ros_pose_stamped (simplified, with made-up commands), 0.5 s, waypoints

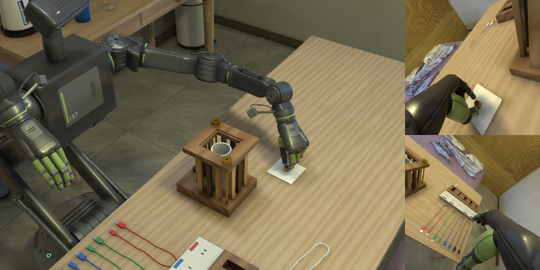R 369 -326 306, 0 0 -100, 100 0 0, 96, tips 15 -12 123, 21 106 124, 4 106 125, -13 107 122, -28 104 102. L 683 273 32, 0 0 -100, -87 49 0, 6, tips 15 -32 124, 17 -61 124, 6 -45 63, -10 -43 56, -22 -42 51. Base. Camera 1195 -808 1128, -47 61 -64, 80 59 -3
right_pose: {position: {x: 0.3689, y: -0.3258, z: 0.3064}, orientation: {x: -0.708, y: -0.707, z: 0.000, w: 0.001}}
right_gripper: {position: 0.0960}
right_thumb: {thumb_x: 0.0150, thumb_y: -0.0120, thumb_z: 0.1231}
right_index: {index_x: 0.0211, index_y: 0.1056, index_z: 0.1242}
right_middle: {middle_x: 0.0040, middle_y: 0.1062, middle_z: 0.1253}
right_ring: {ring_x: -0.0125, ring_y: 0.1067, ring_z: 0.1216}
right_little: {little_x: -0.0281, little_y: 0.1044, little_z: 0.1022}
left_pose: {position: {x: 0.6831, y: 0.2729, z: 0.0324}, orientation: {x: 0.504, y: -0.864, z: 0.001, w: 0.002}}
left_gripper: {position: 0.0063}
left_thumb: {thumb_x: 0.0154, thumb_y: -0.0317, thumb_z: 0.1235}
left_index: {index_x: 0.0167, index_y: -0.0613, index_z: 0.1241}
left_middle: {middle_x: 0.0065, middle_y: -0.0446, middle_z: 0.0631}
left_ring: {ring_x: -0.0103, ring_y: -0.0429, ring_z: 0.0557}
left_little: {little_x: -0.0221, little_y: -0.0421, little_z: 0.0505}
base: {forward: 0.0000, left: 0.0000, turn_left: 0.000}

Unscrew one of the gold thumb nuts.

right_pose: {position: {x: 0.3684, y: -0.3263, z: 0.3064}, orientation: {x: -0.708, y: -0.707, z: 0.000, w: 0.001}}
left_pose: {position: {x: 0.6827, y: 0.2730, z: 0.0421}, orientation: {x: 0.504, y: -0.864, z: 0.001, w: 0.002}}
left_gripper: {position: 0.0240}
left_thumb: {thumb_x: 0.0154, thumb_y: -0.0195, thumb_z: 0.1245}
left_index: {index_x: 0.0152, index_y: -0.0739, index_z: 0.1251}
left_middle: {middle_x: 0.0065, middle_y: -0.0433, middle_z: 0.0732}
left_ring: {ring_x: -0.0102, ring_y: -0.0399, ring_z: 0.0628}
left_little: {little_x: -0.0210, little_y: -0.0389, little_z: 0.0582}
